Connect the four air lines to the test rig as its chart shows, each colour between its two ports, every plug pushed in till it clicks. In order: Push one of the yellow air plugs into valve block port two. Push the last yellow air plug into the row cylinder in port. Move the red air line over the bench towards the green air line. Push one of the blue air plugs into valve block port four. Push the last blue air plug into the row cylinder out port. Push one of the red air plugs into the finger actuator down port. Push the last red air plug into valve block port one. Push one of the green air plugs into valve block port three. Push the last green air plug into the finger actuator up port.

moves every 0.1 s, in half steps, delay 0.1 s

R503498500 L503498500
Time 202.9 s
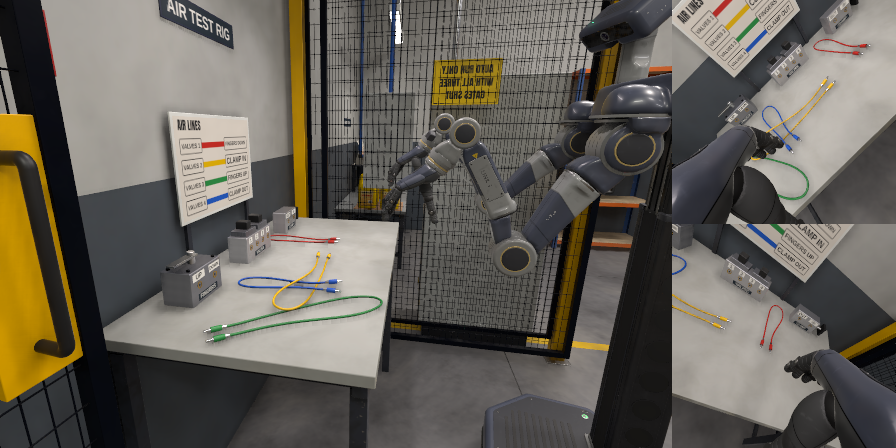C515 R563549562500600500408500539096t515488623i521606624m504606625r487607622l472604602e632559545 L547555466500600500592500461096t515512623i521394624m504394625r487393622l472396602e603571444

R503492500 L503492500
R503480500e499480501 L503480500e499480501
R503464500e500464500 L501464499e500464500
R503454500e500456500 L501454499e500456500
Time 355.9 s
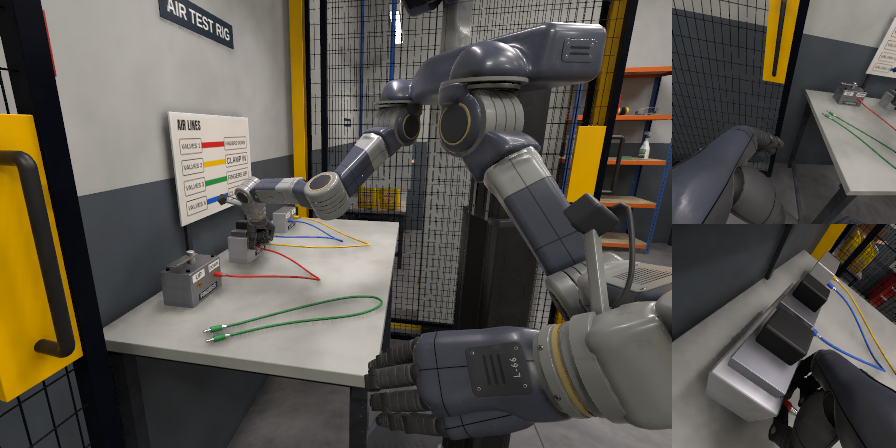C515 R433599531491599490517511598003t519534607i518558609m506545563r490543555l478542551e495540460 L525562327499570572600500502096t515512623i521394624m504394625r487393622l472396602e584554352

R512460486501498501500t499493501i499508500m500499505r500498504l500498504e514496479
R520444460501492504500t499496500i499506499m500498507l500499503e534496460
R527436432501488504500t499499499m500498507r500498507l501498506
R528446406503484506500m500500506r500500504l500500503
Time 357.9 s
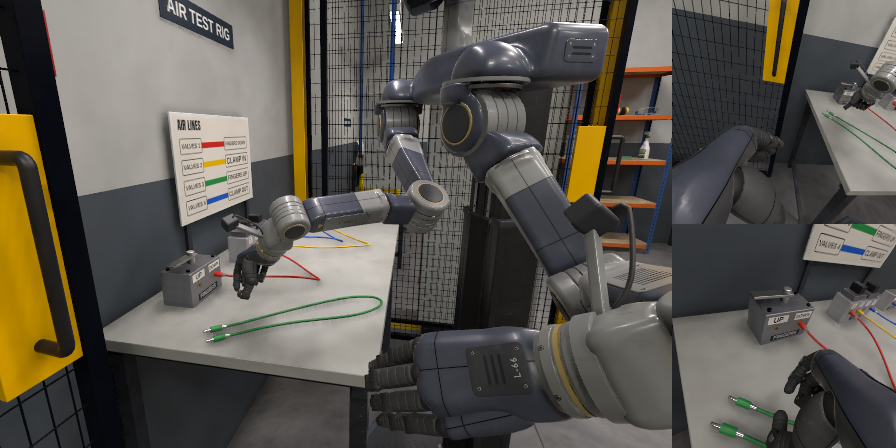C515 R445592425470594483452501588011t518528606i517566608m506543574r490540566l479539560e547543440 L525562327499570572600500502096t515512623i521394624m504394625r487393622l472396602e584554352

R488540475499496501500
R495520491
hold
hold
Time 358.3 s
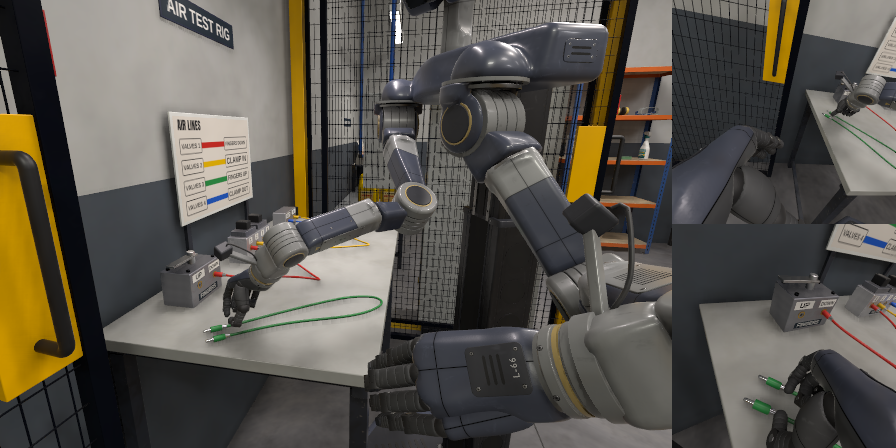C515 R443601417469593481449500586011t518528606i517566608m506543574r490540566l479539560e542544441 L524562327499570572600500502096t515512623i521394624m504394625r487393622l472396602e584554352

hold
hold
R489518497499498501500
R478534491499496501500
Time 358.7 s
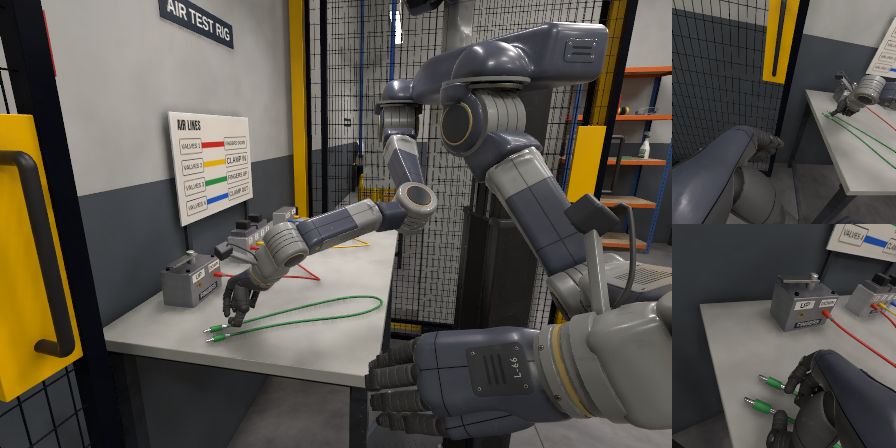C515 R443601417469593481449500586011t518528606i517566608m506543574r490540566l479539560e542544441 L525562327499569572600500502096t515512623i521394624m504394625r487393622l472396602e584554352

R478534488
R484524488
R495514491
R505508493
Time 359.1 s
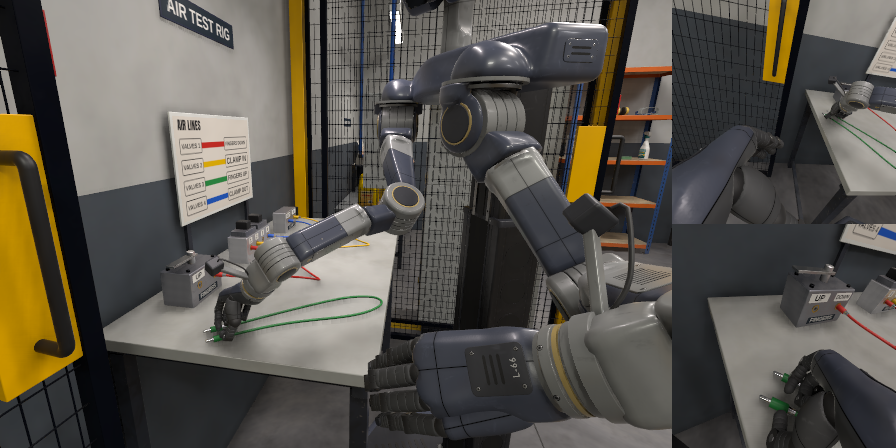C515 R438608414469593480448501585011t518528606i517566608m506543574r490540566l479539560e535544442 L524562327499570572600500502096t515512623i521394624m504394625r487393622l472396602e584554352

R512504486
R515500481
R516498479
R513496482
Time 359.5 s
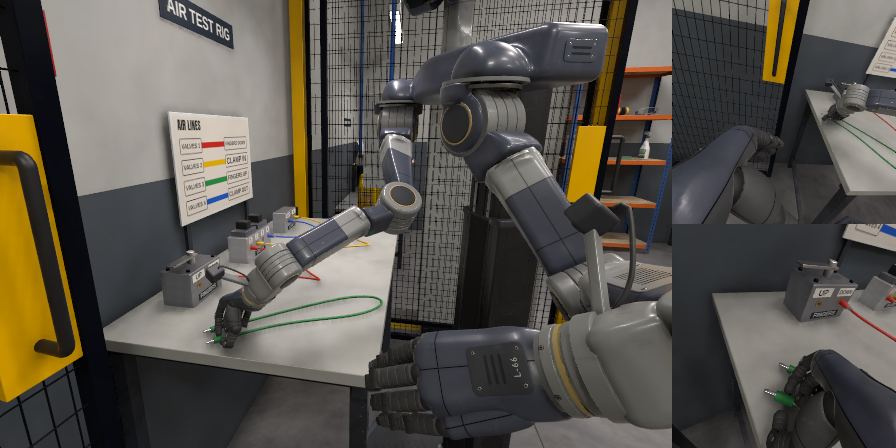C515 R440609411468593480447501585011t518528606i517566608m506543574r490540566l479539560e534544442 L525562327499570572600500502096t515512623i521394624m504394625r487393622l472396602e584554352

R509486492
R503476506
R499470523
R496470539500502500500
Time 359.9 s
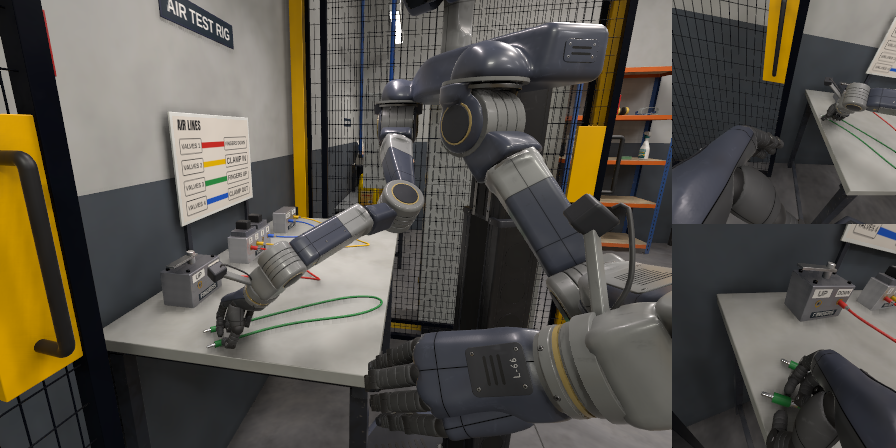C515 R441606409468593480447501585011t518528606i517566608m506543574r490540566l479539560e535543441 L524562327499569572600500502096t515512623i521394624m504394625r487393622l472396602e584554352

R491474558501504501500
R486482567501504501500
R488488560500504500500
R492494545
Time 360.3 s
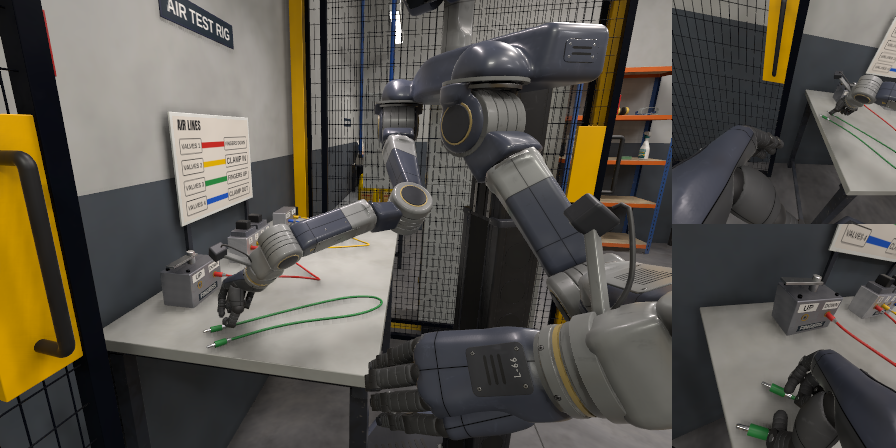C515 R439601420468593481449500586011t518528606i517566608m506543574r490540566l479539560e540545441 L525562327499569572600500502096t515512623i521394624m504394625r487393622l472396602e584554352

R496498525500502500500
R501498510
hold
hold
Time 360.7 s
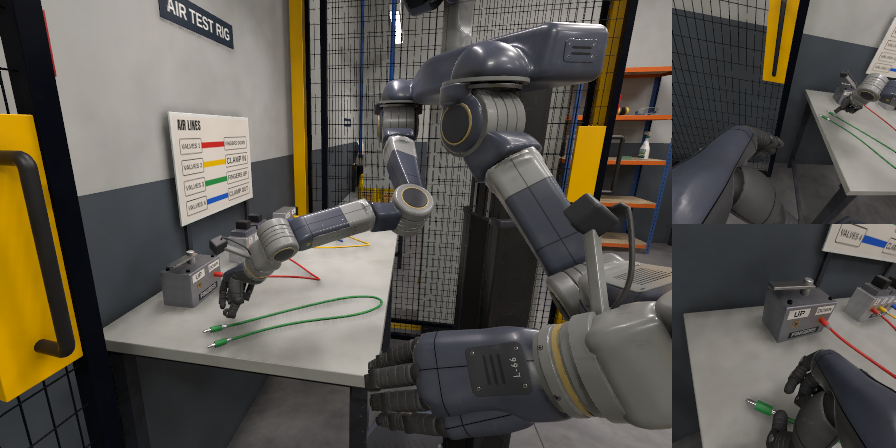C515 R438600426468593481451500587011t518528606i517566608m506543574r490540566l479539560e541545442 L524562327499569572600500502096t515512623i521394624m504394625r487393622l472396602e584554352

R490516495
R481534491500498500500
R478538491
R483530491500500500500
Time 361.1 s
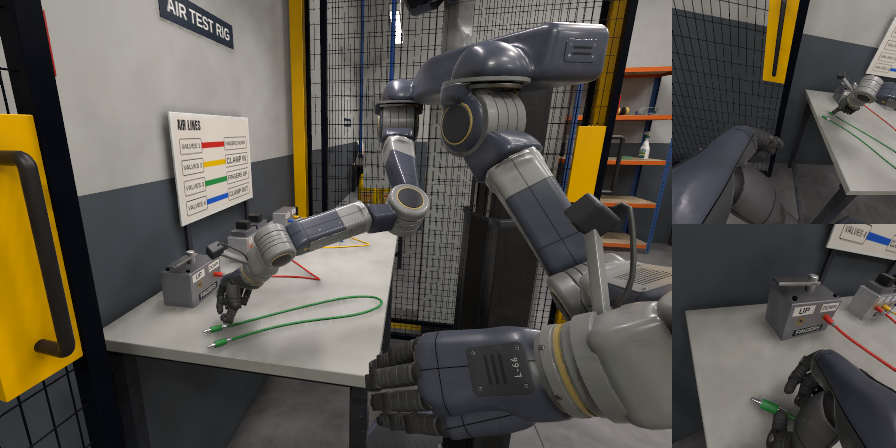C515 R436604424468593481450500587011t518528606i517566608m506543574r490540566l479539560e537546442 L525562327499570572600500502096t515512623i521394624m504394625r487393622l472396602e584554352

R493520495
R500514500
R501512501
R500508503
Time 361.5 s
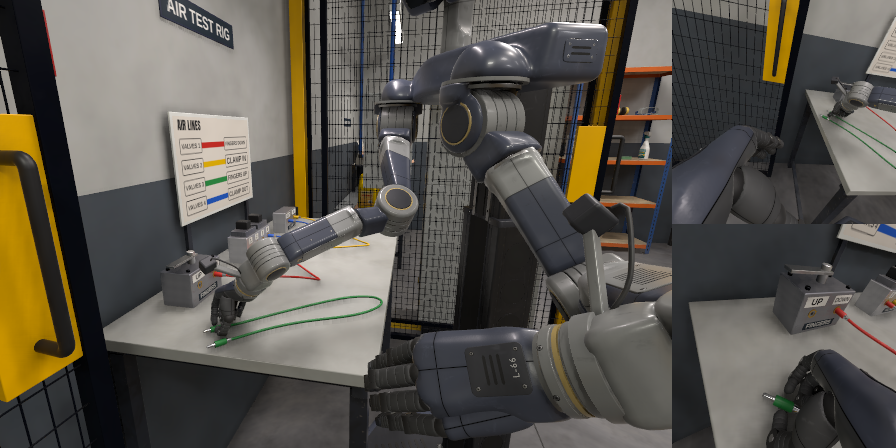C515 R433610423468593482450500587011t518528606i517566608m506543574r490540566l479539560e533546443 L524562327499570572600500502096t515512623i521394624m504394625r487393622l472396602e584554352

hold
R503500503
Rt499500500
hold
hold
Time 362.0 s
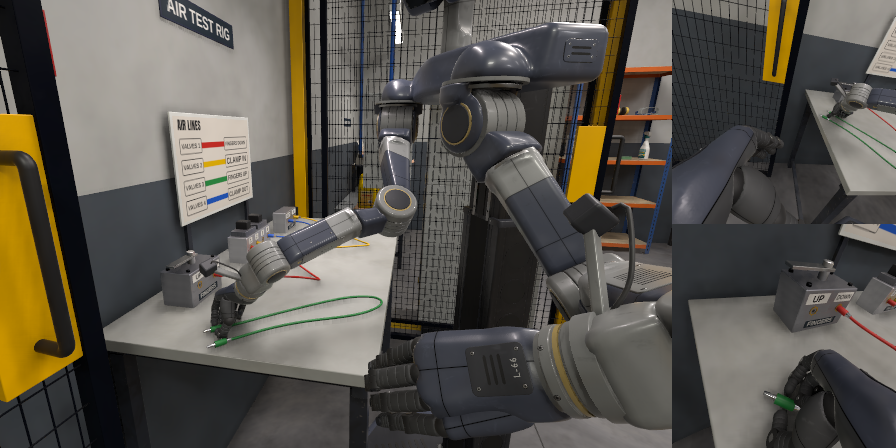C515 R433611423468593482450500587011t518529606i517566608m506543574r490540566l479539560e532546444 L525562327499569572600500502096t515512623i521394624m504394625r487393622l472396602e584554352

Rt499499500
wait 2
R503502503
R501504504
hold
R503506503
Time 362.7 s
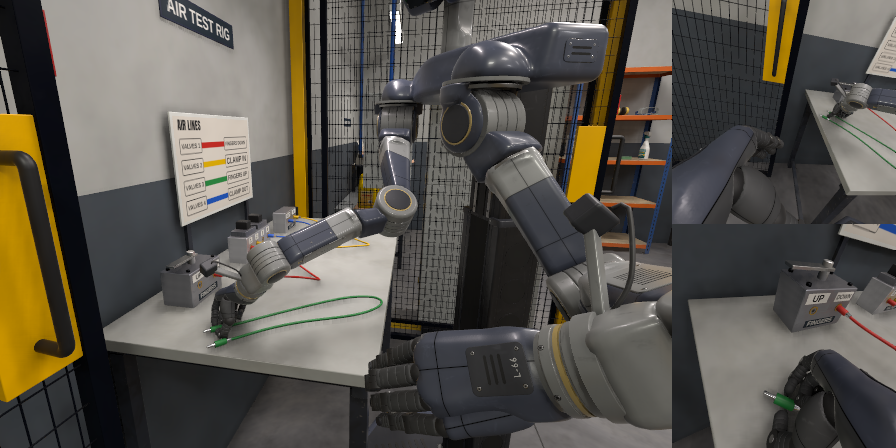C515 R433611423468593481450500587011t517528606i518566607m506543574r490540566l479539560e532546444 L525562327499569572600500502096t515512623i521394624m504394625r487393622l472396602e584554352

Rt499500501
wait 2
Rt500504501i500495501
hold
Rt500504500
Rt500503500i501495500
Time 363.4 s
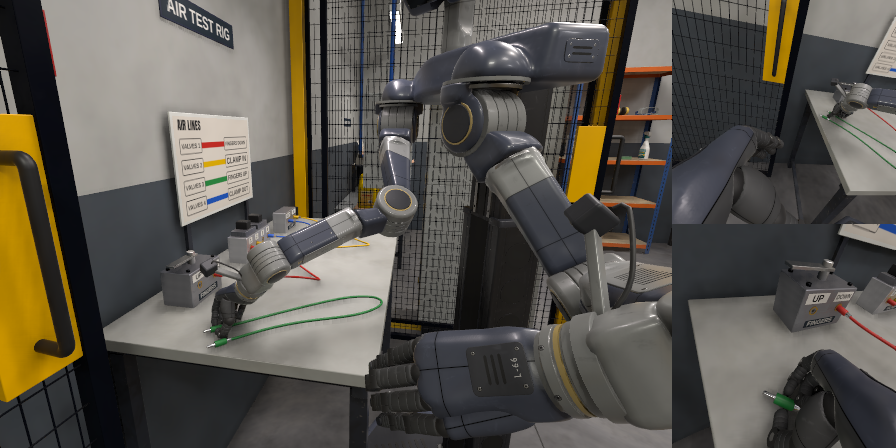C515 R433611423468593481450500587007t518531606i518562608m506543574r490540566l479539560e532546444 L525562327499569572600500502096t515512623i521394624m504394625r487393622l472396602e584554352

R503506503i501495500
Rt499502500i500495500
Rt499501499i500497499
R503498503t501511494i502490493m500500497r500501498l500500498
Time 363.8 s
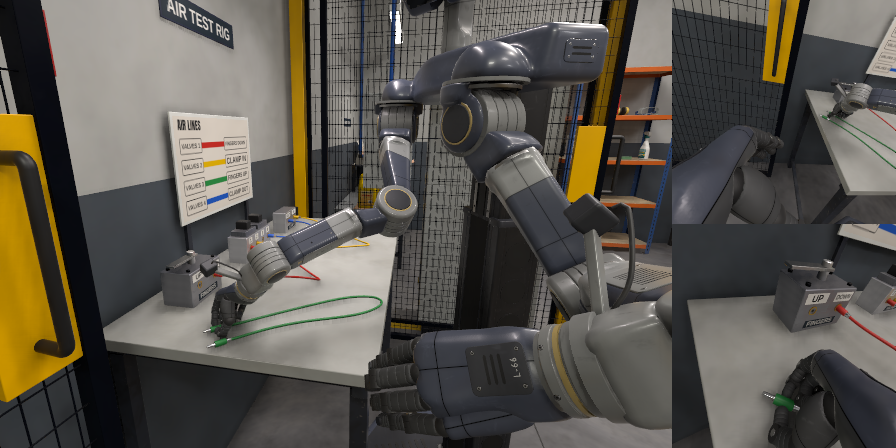C515 R433611423468593482450500587002t518533606i519558608m506543574r490540566l479539560e532547444 L525562327499569572600500502096t515512623i521394624m504394625r487393622l472396602e584554352

R504486507500502500500t502519489i504483488r500500497l500500497
R506464516497506500500t502519489i504483488m500500497l501500497
R513444529496510498500t502516492i503485492m500500497r500500497l501501497
R521434549497514500500t501511495i502489495m500500497r500500497e537496493
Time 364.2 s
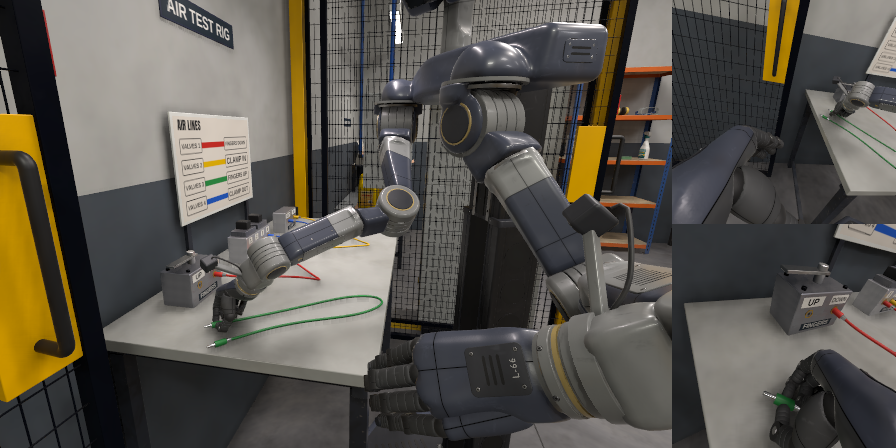C515 R434608425468593482452501588000t518535605i519557606m507543571r490540563l479539557e534546443 L524562327499569572600500502096t515512623i521394624m504394625r487393622l472396602e584554352

R528436575496522501500t501509496i502491496m500500497l500500498
R533446592494528500500t501511495i502490495m500500497r500500497l500500498
R535456601496530498500t501513493i502487493m500500497l500500498
R535466603497530500500t502515491i502485491m500500497r499501497l500501498
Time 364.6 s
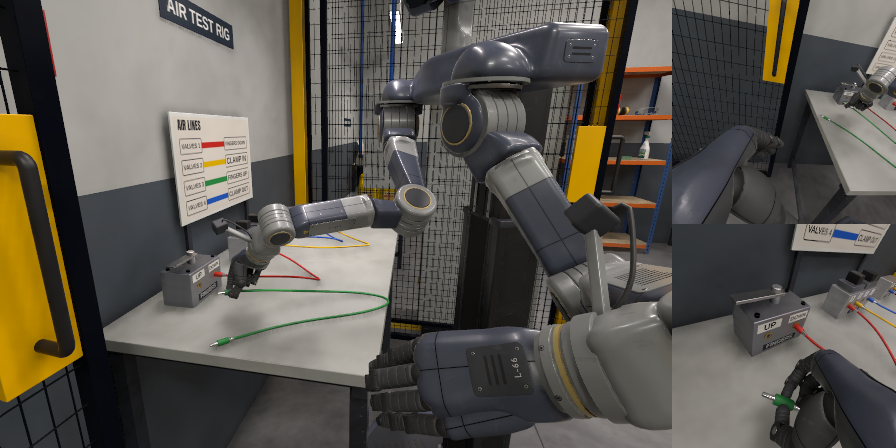C515 R439594439465592483466504594000t518535606i519557607m507543568r491540560l479539554e543545442 L525562327499569572600500502096t515512623i521394624m504394625r487393622l472396602e584554352

R537474605497528500500t503518489i503483489m500500497l500501498
R534480608497526500500t503520487i502482487m500501498
R531488613497526500500t504522485i504480485m500501498r500501499l500501499
R528494616499524501500t503520487i504481487l500501499
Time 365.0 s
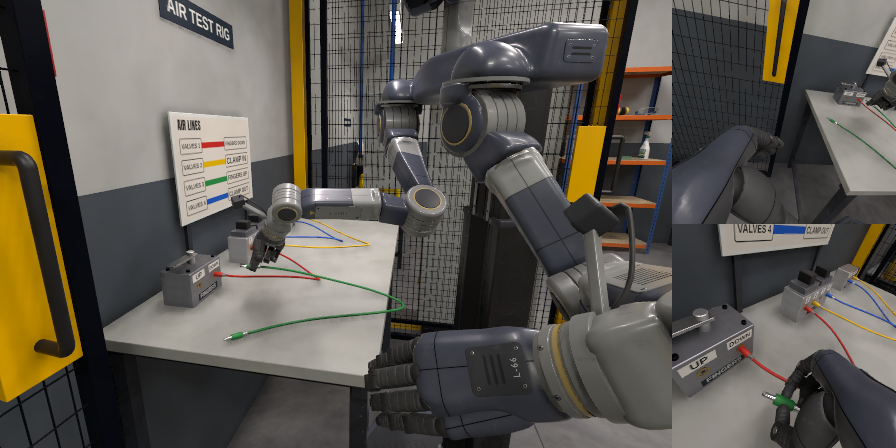C515 R447588462462592488486507599000t518535606i519556607m507544564r490541557l479541552e549546443 L524562327499569572600500502096t515512623i521394624m504394625r487393622l472396602e584554352

R525496616499522501500t502516491i503485491m500501498r500501498e494516511
R522496616499522501500t501511494i502489494m500501498l500501498e484516512
R518496614497520500500t501509495i501491495m500501499r500501499l500501499e474512510
R518498614497518500500i502491495r500502499e466512510
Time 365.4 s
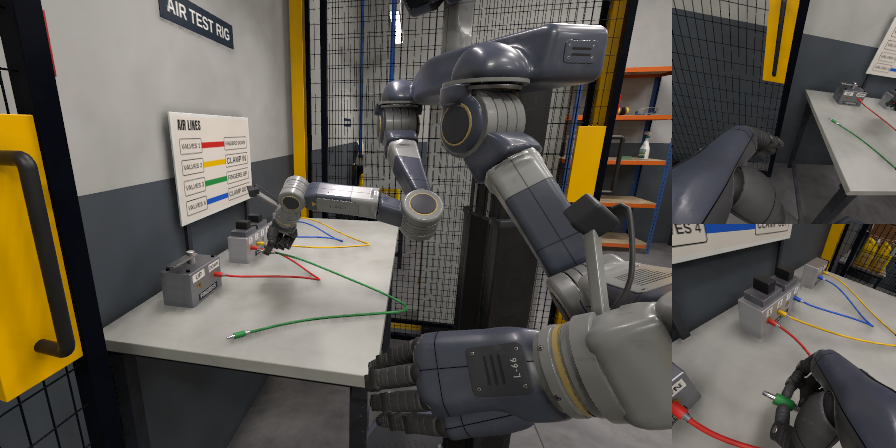C515 R452587488460591494504509600000t518535606i519556608m507545562r490542556l478542551e547549445 L524562327499569572600500502096t515512623i521394624m504394625r487393622l472396602e584554352

R516502615499518501500m500500501
R516504615499518501500
R518506617499516501500
R513508618499514501500
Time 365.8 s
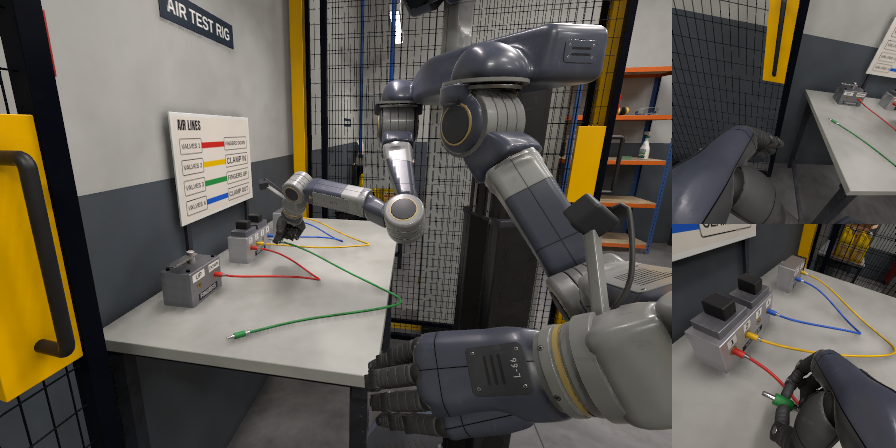C515 R455588513459591497517511598001t518535606i519556608m507546562r490543555l478543550e538552448 L524562327499569572600500502096t515512623i521394624m504394625r487393622l472396602e584554352

R509512619497510503500
R499522615496506504500t502512494i502488493r500500501l500499501e438528554
R486538603496498504500t502514492i502486491
R468546584494494505500t502517491i503485490
